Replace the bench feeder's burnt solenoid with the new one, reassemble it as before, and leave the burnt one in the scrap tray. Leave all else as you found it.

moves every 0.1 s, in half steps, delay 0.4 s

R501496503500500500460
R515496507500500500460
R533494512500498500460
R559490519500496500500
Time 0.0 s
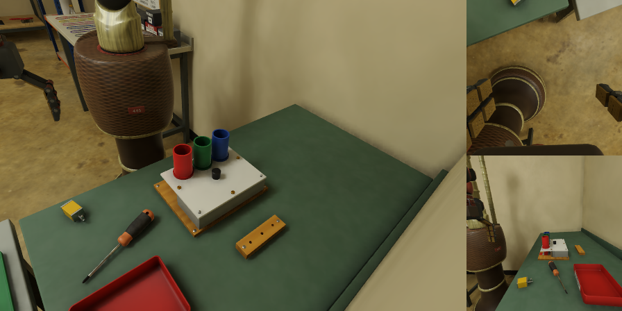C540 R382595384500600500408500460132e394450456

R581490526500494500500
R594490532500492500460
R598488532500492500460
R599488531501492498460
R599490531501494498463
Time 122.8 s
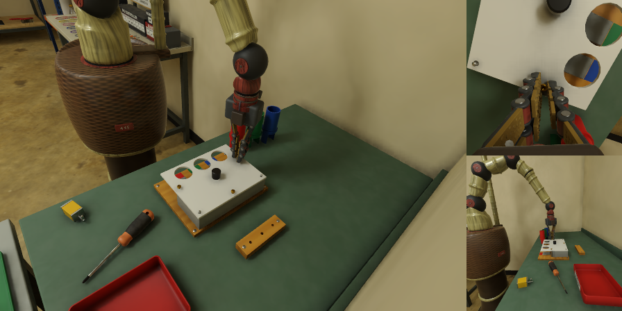C540 R517622401500600500405500533008e462471438

R498496499502382501500
R498496499500382500500
R497496501501382498500
R499496502501382498500
R499496502500382500500
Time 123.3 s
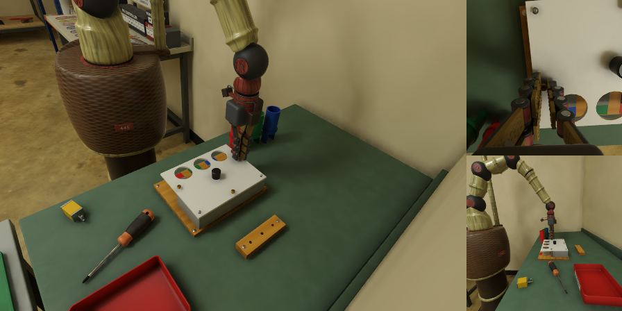C540 R517622400500600500430500429008e462471438

R499496502500382500500
R499496502500382500500
R499496502501382498500
R498496503501382498500
R496496502500382500500
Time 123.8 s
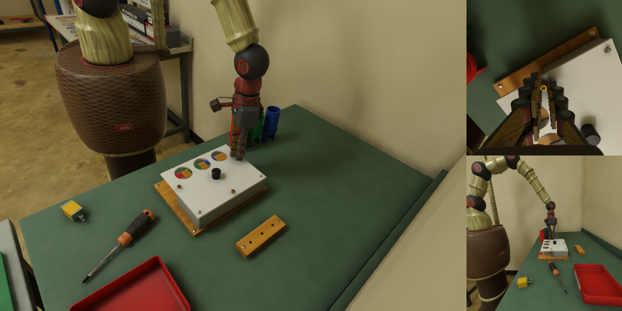C540 R517622400500600500533501406008e463471437

R496496502500382500500
R499496502501382498500
R497496501501382498500
R496496502500390500517
R496496502500432500500
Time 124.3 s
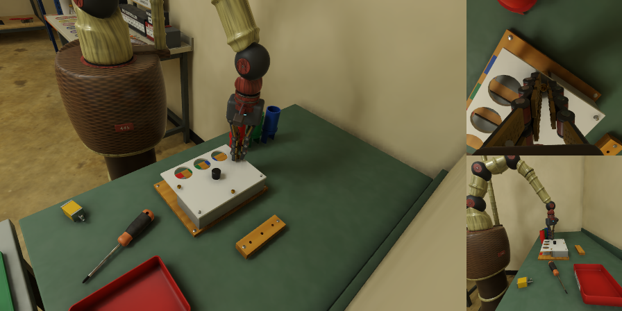C540 R518622400499600500599501489008e463471438

R497496501500476500500
hold
hold
hold
hold
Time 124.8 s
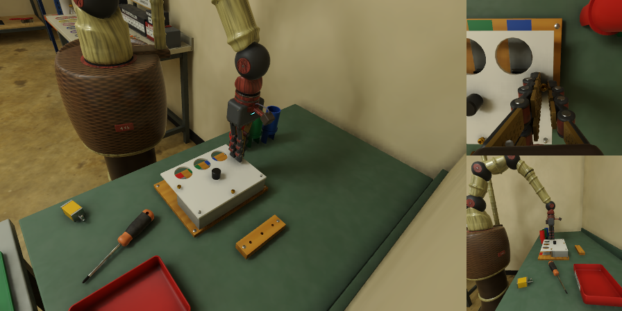C540 R518622401499600500573501569011e463471438

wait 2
R497476501
R497450501499504497519
R493428496499528497500
R486424489500556500500
R485438483502572501500
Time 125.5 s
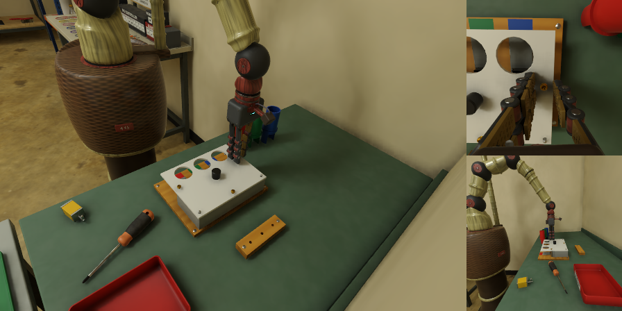C540 R517622401499600500573501569025e463471438

R484458480502580501500
R484474480499586502500
R484478480499588502500
R481482481500590500500
R481484478500594500500
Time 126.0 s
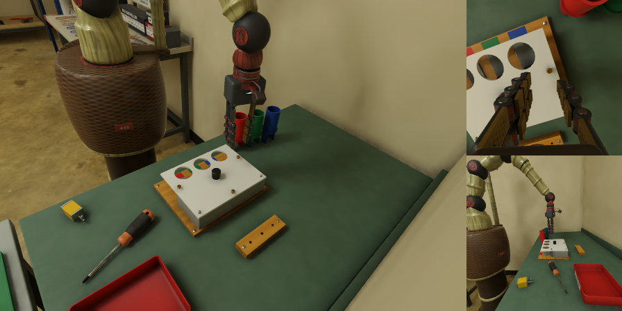C540 R515605398500600500595500532040e455462441

R481488478500598500500
R481490478499600502500
R479492477499600502500
R481494478500598500500
R481498481500592500500
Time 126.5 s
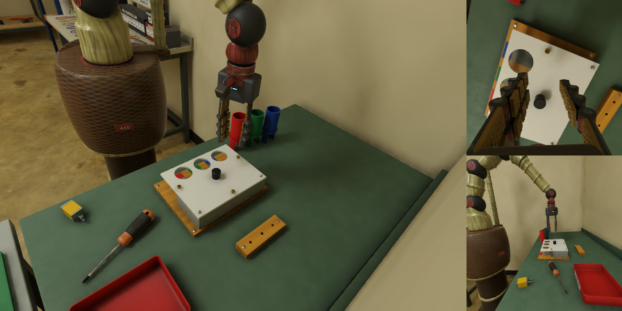C540 R511601392500600500586500448044e451460440

R481500481499584502500
R484502485499576502500
R485506486498572499500
R485510486498570499500
R484514485500568500500
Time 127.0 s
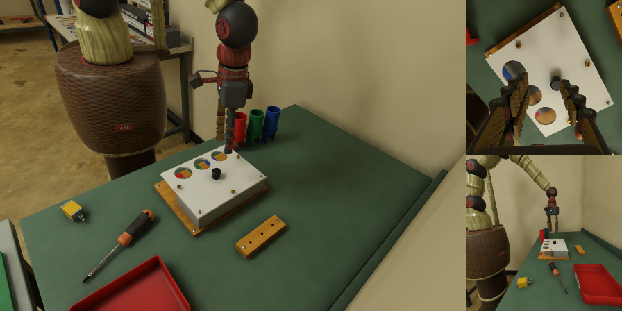C540 R506600386500600501511501401044e449460437

R485528483500570500500
R485548486500568500500
R489564491500546500500
R494570498498520499468
R496554502498506499500
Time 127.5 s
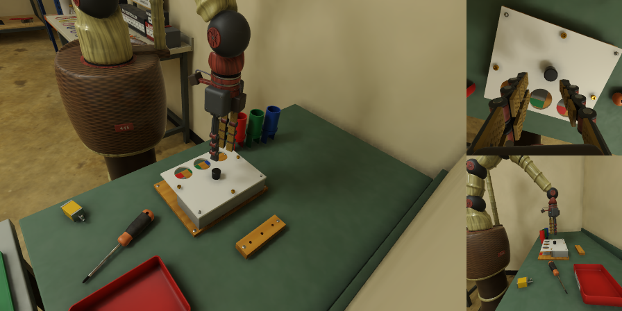C540 R503604381500600500446500416044e448461434

R496532502
R496512502
hold
hold
hold
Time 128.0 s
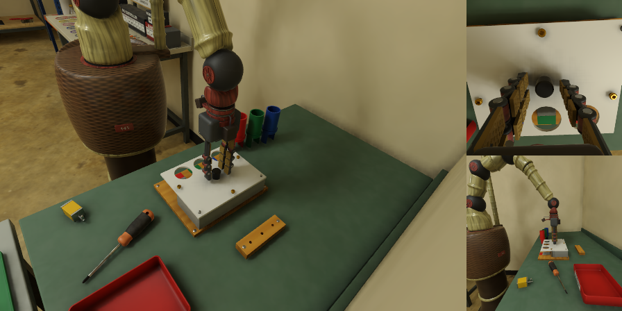C540 R502620379500600500424500436042e453470427

hold
hold
R499494502
R499492502
R497488501
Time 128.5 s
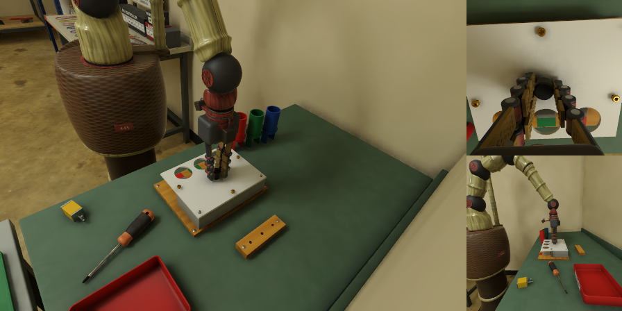C540 R501622379500600500424500435024e454471426

R497486501500500500500
R497486501
hold
R497492501
hold
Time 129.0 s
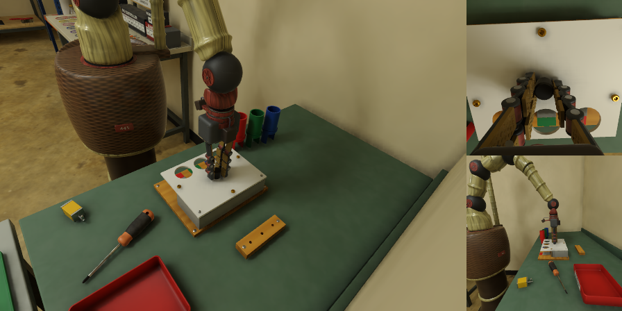C540 R501621379500600500424500435023e453471427

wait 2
R499474502
R499448502
R505422503
R513408509
R532416516
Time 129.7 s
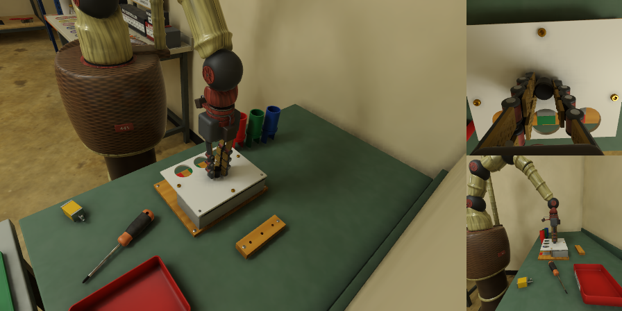C540 R501620379500600500424500435023e453470427

R550436525
R571462534
R585482541
R589498546
R591506547
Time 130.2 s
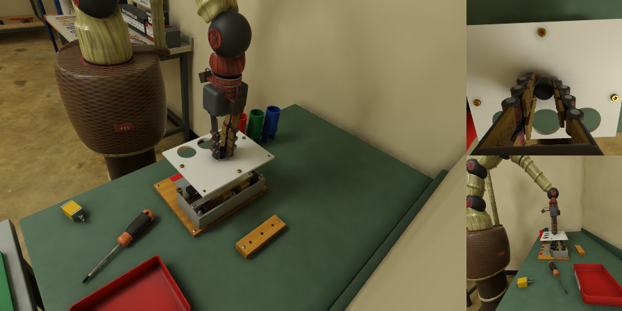C540 R505601381500600500424500435023e449461434

R591510547
R589510546
R589510546
R589512546
R586526544
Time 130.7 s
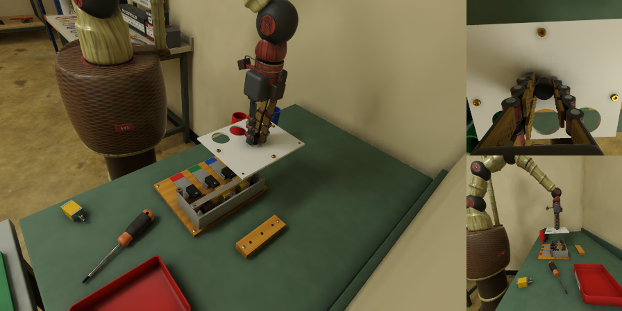C540 R528598392499600500424500435023e460465439

R577544540
R560566532
R540582523
R518592512
R504590505
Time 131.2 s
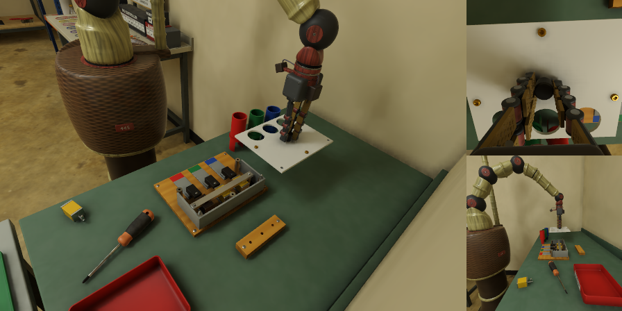C540 R554604404499600500424500435023e476476443

R496574502
R494554501
R496530500
R496518500498500499521
R498506499
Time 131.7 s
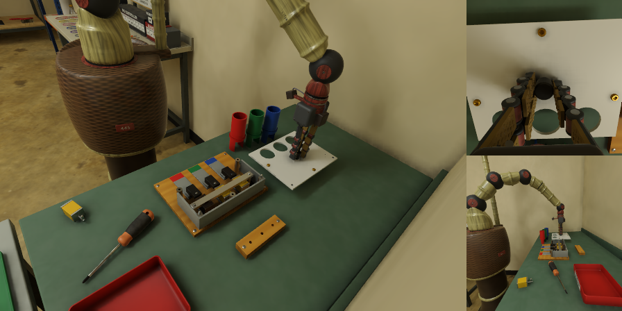C540 R565627410499600501424500435023e488493443

hold
hold
hold
hold
hold
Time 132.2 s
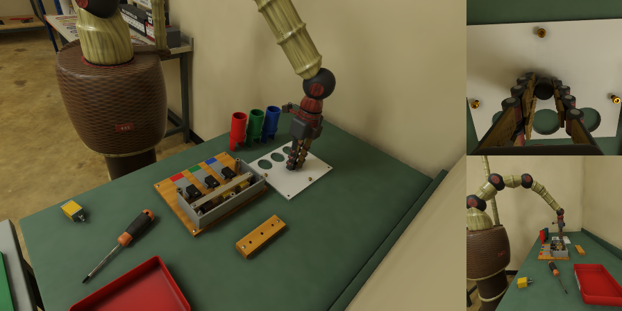C540 R565636410500600500424500435024e490499442

hold
hold
R496476502
R494452501
R494424498500496500500
R487414494500492500484
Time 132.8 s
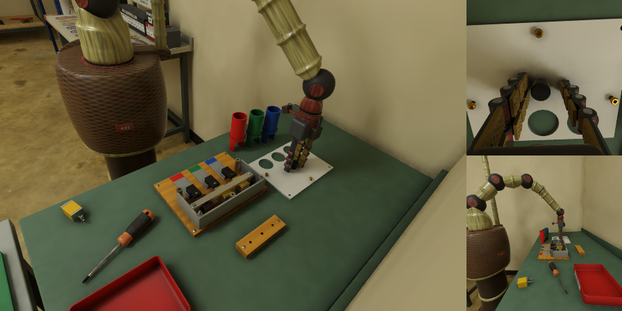C540 R565637410500600500424500435044e490499442

R474424485500480500500
R456448472502464501500
R434472458502446501500
R419488448500432500500
R410496444499426502500
